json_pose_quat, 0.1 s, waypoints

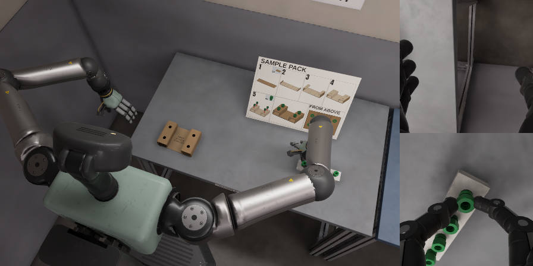R 551 -518 43, -1 0 -100, 84 54 -1, 14, tips 0 -18 144, 23 96 134, 0 14 146, -23 94 136. L 476 308 122, -1 -15 -99, 5 99 -15, 116, tips 0 67 145, 23 -66 147, 0 -66 146, -23 -66 146. Base. Camera -99 -364 1348, 43 21 -88, 36 -93 -5
{"right": {"position": [0.551, -0.518, 0.043], "rotation": [0.003, -0.481, -0.877, 0.002], "gripper": 0.014, "thumb": [0.000, -0.018, 0.144], "index": [0.023, 0.096, 0.134], "middle": [0.000, 0.014, 0.146], "ring": [-0.023, 0.094, 0.136]}, "left": {"position": [0.476, 0.308, 0.122], "rotation": [0.004, -0.027, -0.997, 0.075], "gripper": 0.116, "thumb": [0.000, 0.067, 0.145], "index": [0.023, -0.066, 0.147], "middle": [0.000, -0.066, 0.146], "ring": [-0.023, -0.066, 0.146]}, "base": [0.000, 0.000, 0.000]}

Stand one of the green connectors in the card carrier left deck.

{"right": {"position": [0.551, -0.518, 0.054], "rotation": [0.003, -0.480, -0.877, 0.002], "gripper": 0.000, "thumb": [0.000, -0.005, 0.139], "index": [0.023, 0.089, 0.139], "middle": [0.000, -0.006, 0.136], "ring": [-0.023, 0.089, 0.140]}, "left": {"position": [0.476, 0.309, 0.122], "rotation": [0.003, -0.027, -0.997, 0.072], "thumb": [0.000, 0.067, 0.146], "index": [0.023, -0.067, 0.146], "ring": [-0.023, -0.067, 0.147]}}
